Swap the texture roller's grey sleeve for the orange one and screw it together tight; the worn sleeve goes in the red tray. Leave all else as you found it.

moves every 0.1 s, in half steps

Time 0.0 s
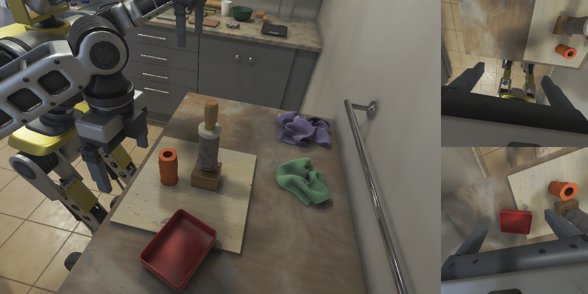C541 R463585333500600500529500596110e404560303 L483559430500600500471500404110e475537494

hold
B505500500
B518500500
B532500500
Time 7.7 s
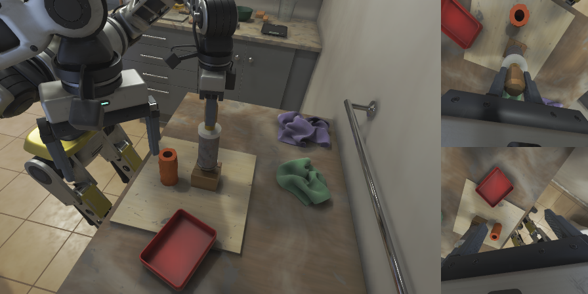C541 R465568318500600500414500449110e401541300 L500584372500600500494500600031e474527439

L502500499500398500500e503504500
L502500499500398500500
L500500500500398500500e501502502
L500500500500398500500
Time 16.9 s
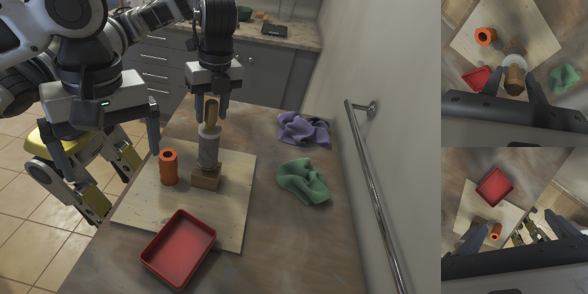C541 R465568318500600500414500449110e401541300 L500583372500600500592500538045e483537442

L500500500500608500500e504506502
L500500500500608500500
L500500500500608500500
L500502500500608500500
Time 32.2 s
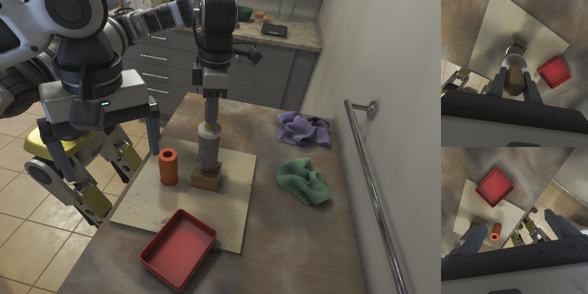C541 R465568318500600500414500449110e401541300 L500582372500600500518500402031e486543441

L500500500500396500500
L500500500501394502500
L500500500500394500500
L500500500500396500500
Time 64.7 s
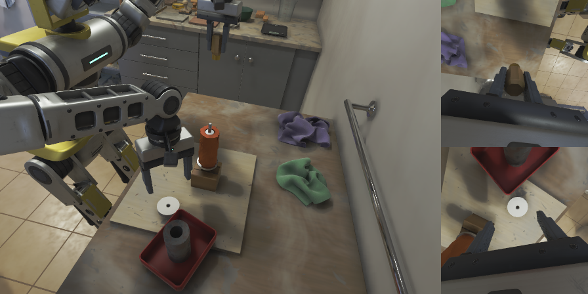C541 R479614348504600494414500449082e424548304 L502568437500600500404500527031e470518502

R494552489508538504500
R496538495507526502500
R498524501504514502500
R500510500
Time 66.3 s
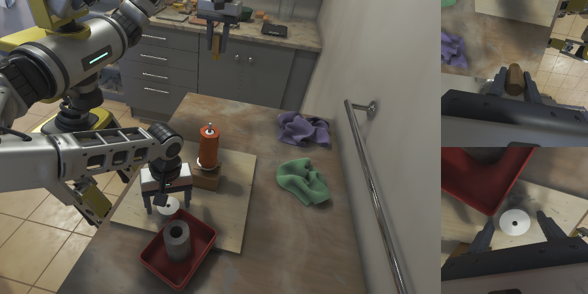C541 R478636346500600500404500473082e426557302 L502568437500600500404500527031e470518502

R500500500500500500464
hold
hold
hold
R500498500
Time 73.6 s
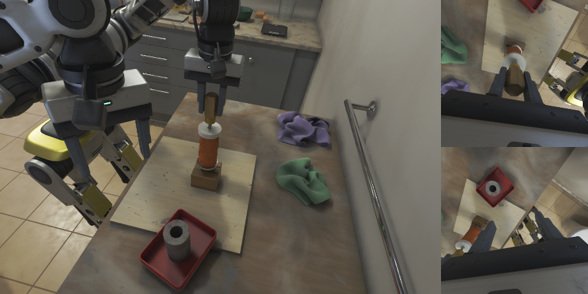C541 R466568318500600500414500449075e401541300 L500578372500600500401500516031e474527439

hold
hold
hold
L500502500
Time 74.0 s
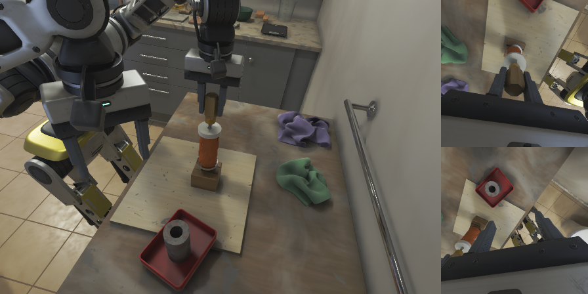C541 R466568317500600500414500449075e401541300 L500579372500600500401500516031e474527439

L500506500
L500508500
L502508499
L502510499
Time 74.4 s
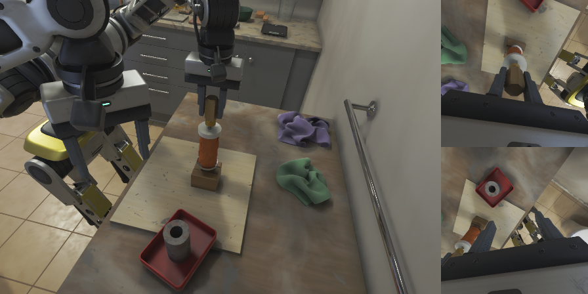C541 R466568318500600500414500449075e401541300 L500580372500600500401500516031e475527439

L500510500
L500510500
L500510500
L500506500
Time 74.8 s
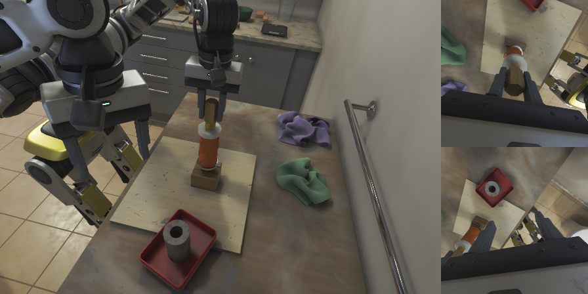C541 R466568318500600500414500449075e401541300 L500582372500600500401500516031e475528439

L500500500
hold
hold
hold
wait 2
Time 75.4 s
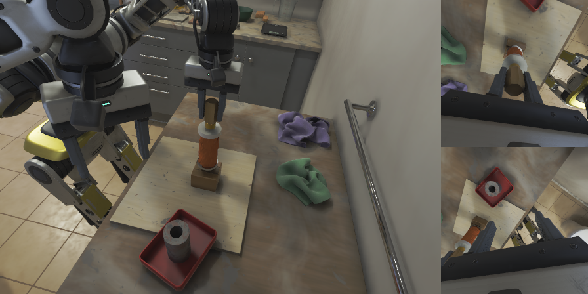C541 R466568318500600500414500449075e401541300 L500582372500600500401500516031e475528439

L500500500500512500500
L500500500500532500500
L500500500500562500500
L500500500500590500500
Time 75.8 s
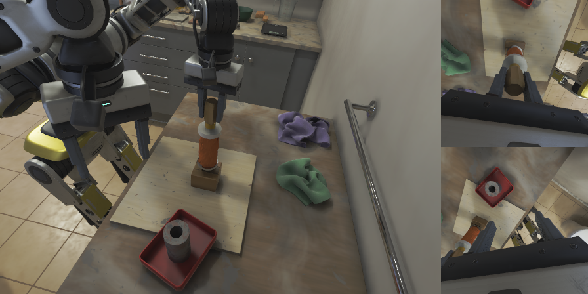C541 R466568318500600500414500449075e401541300 L500582372500600500409500540031e476529440

L500502500500602500500
L501502502500604500500
L503502500500604500500
L502502499500604500500
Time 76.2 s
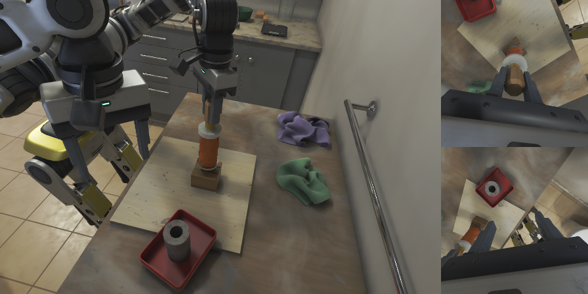C541 R466568318500600500414500449075e401541300 L500582372500600500464500593031e479532441

L502502499500604500500
L500502500499604498500
L500502500499604498500
L502502499500606500500
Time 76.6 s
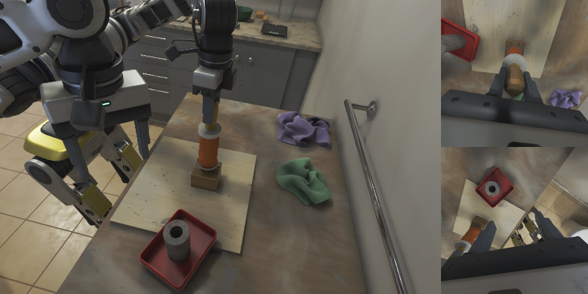C541 R466568318500600500414500449075e401541300 L500582372500600500541500591031e482535441

L502502499500606500500
L502502499498604501500e505506504
L502502499498604501500
L500502500499604498500
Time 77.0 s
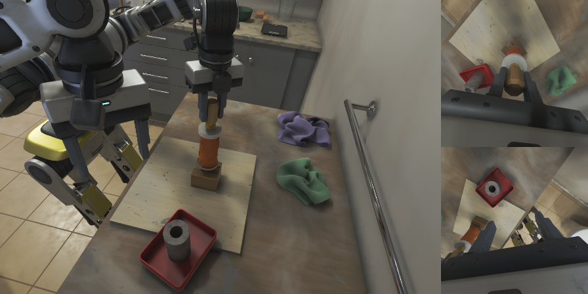C541 R466568318500600500414500449075e401541300 L501582372500600500590500544031e483537441

L500502500499604498500
L502502499498606501500
L500502497500606500500
L499502498500604500500
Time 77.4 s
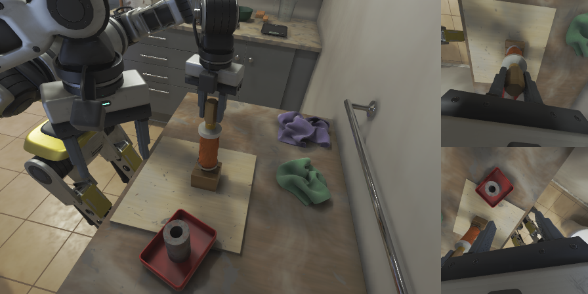C541 R466568318500600500414500449075e401541300 L501582372500600500590500457031e485540441

L499500498500604500500
L500500500498606501500
L500500500498606501500
L499500498500604500500
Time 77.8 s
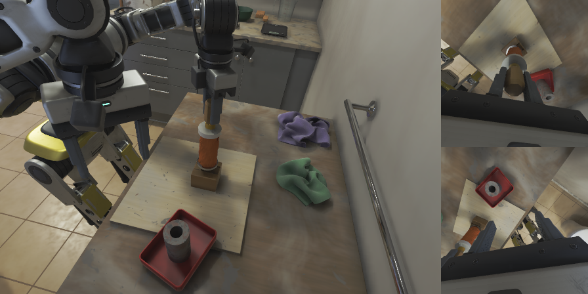C541 R466568318500600500414500449075e401541300 L501582372500600500542500409031e486542441

L499500498500604500500
L500502500500604500500
L500500500500604500500
L502500499500606500500
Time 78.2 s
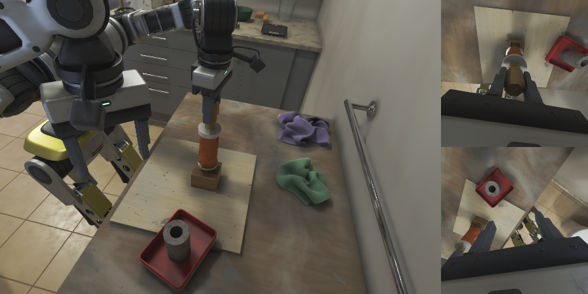C541 R466568318500600500414500449075e401541300 L500582372500600500456500410031e487545441

L502500499500606500500
L500500500500598500500
L500500500500560500500
hold
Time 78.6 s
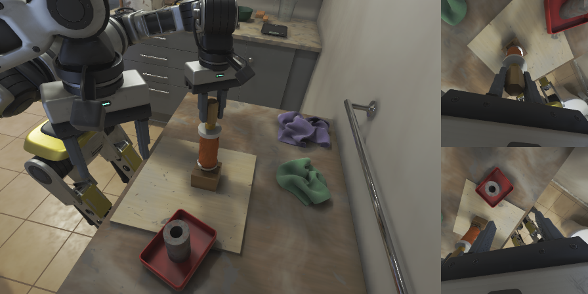C541 R466568318500600500414500449075e401541300 L501583372500600500410500456031e487546440

hold
L500500500500500500500
L500502500500498500514
L500502500500482500500
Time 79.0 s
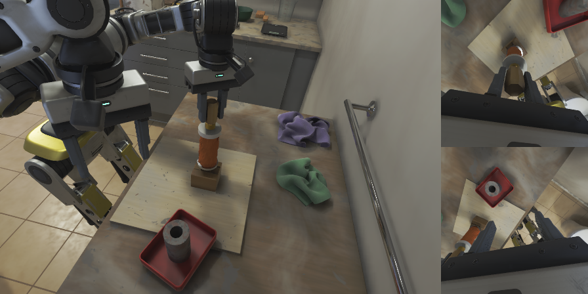C541 R466568318500600500414500449075e401541300 L500583372500600500410500456034e487546440

L500502500500460500500
L500500500500430500500e496488501
L500498500500406500500
L500498500500396500500
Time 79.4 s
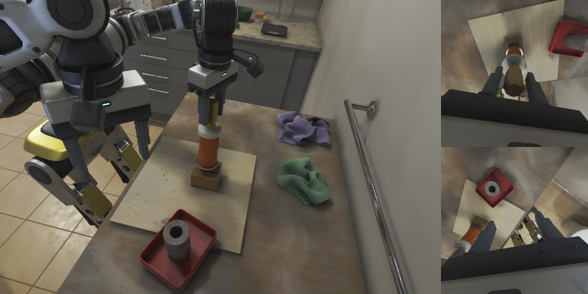C541 R466568318500600500414500449075e401541300 L500583372500600500450500413045e486544441

L500500500500394500500
L500500500500394500500
L500500500500394500500
L500500500500394500500
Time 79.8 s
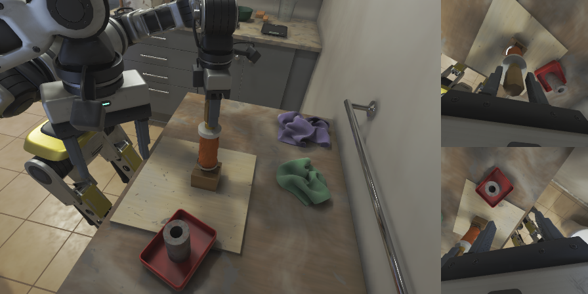C541 R466568318500600500414500449075e401541300 L501583372500600500528500404045e486543441

L500500500500394500500
L500500500500394500500
L500500500500394500500
L500500500500394500500e494486502
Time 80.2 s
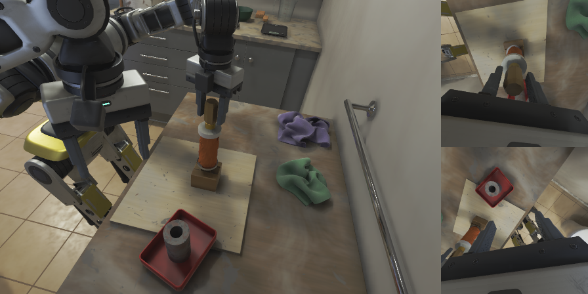C541 R466568318500600500414500449075e401541300 L501583372500600500589500454045e485541441

L501500502500394500500
L500500500500394500500
L500500500500394500500
L500500500500394500500
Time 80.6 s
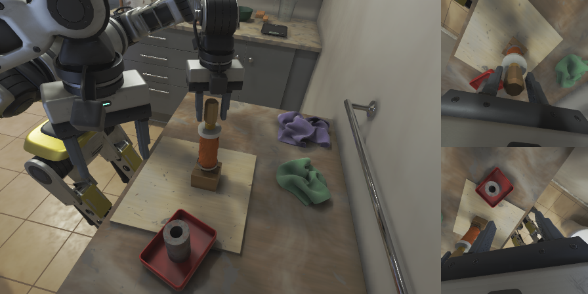C541 R466568318500600500414500449075e401541300 L501583372499600500595501532045e484538441

L500500500500394500500
L500500500500394500500
L500500500502394499500e487480500
L498500501502394499500
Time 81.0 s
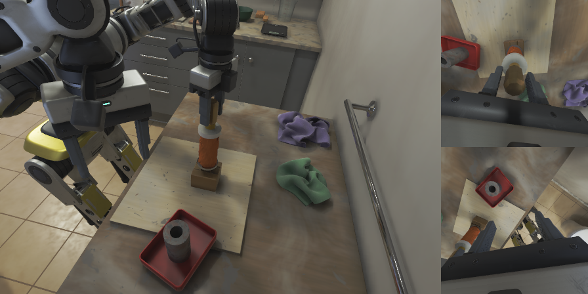C541 R466568318500600500414500449075e401541300 L501583372500600500543500591045e482535441

L500500500500394500500
L500500500500394500500
L500500500500394500500
L500500500500396500500
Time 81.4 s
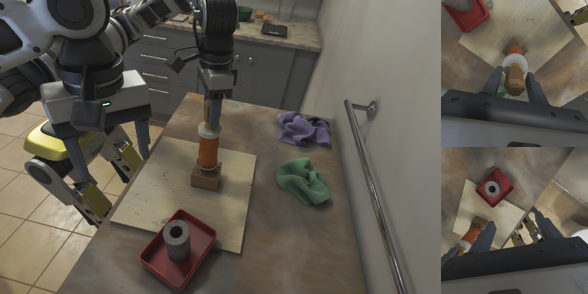C541 R466568318500600500414500449075e401541300 L501583372500600500464500593045e480532441

L501500502500396500500
L501500502500394500500
L498500501500394500500
L499500498500394500500
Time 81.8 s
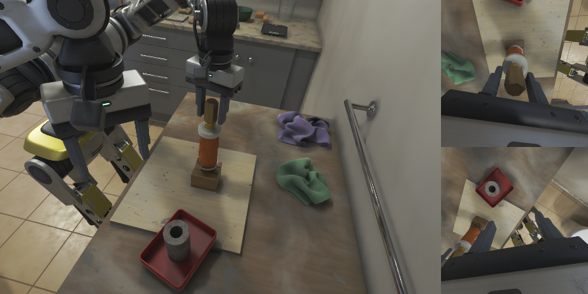C541 R466568318500600500414500449075e401541300 L501583372500600500408500539045e478529441

L500498500500402500500e481484492
L500498500500438500500
L500500500500478500500
hold
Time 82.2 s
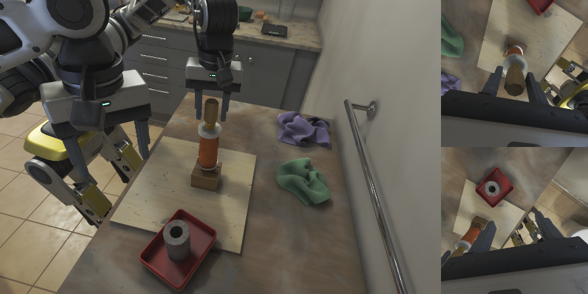C541 R466568318500600500414500449075e401541300 L501583372500600500400500502045e475527440

hold
L500500500500514500477
L500498500500532500500
L500500500500564500500
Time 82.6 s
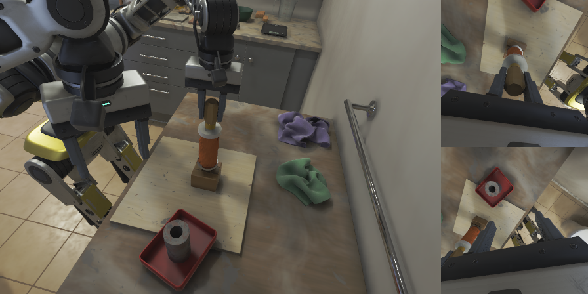C541 R466568318500600500414500449075e401541300 L501583372500600500402500520031e476528440

L500500500500592500500
L500500500500606500500
L501500502500608500500
L501500502500608500500
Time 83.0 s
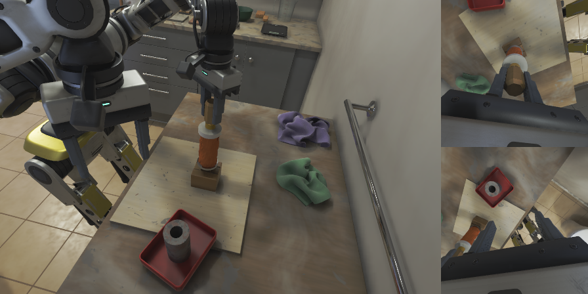C541 R466568317500600500414500449075e401541300 L501583372500600500446500584031e479531441

L500500500500606500500
L500500500500606500500
L500500500500608500500
L501500502500608500500
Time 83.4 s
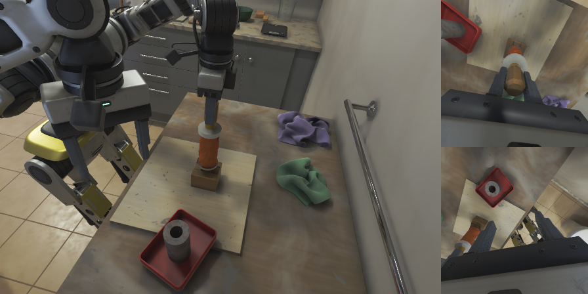C541 R466568317500600500414500449075e401541300 L501583372500600500524500597031e482534442

L501500502500606500500
L501500502500606500500e504508499
L500500500502608499500
L500500500502608499500
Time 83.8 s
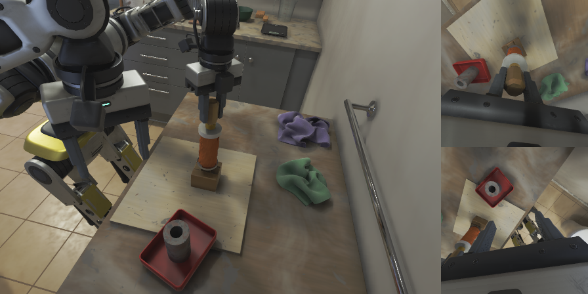C541 R466568317500600500414500449075e401541300 L501583372500600500587500550031e483537442

L501500502500608500500
L501500502500608500500
L500500500500608500500
L500500500502606499500
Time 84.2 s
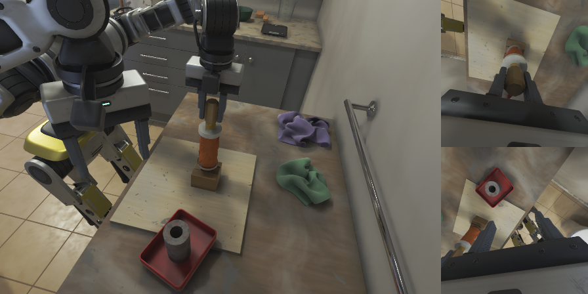C541 R466568318500600500414500449075e401541300 L501583372499600500598501481031e485540442

L500500500500606497500
L501500502500608500500
L501500502500608500500
L500500500500608500500
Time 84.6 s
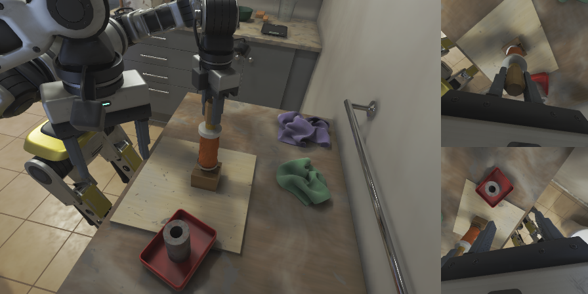C541 R466568318500600500414500449075e401541300 L501583372499600500544500410031e486543441

L500500500500608500500
L500500500500606500500e502502499
L500500500499606498500
L500500500499608498500
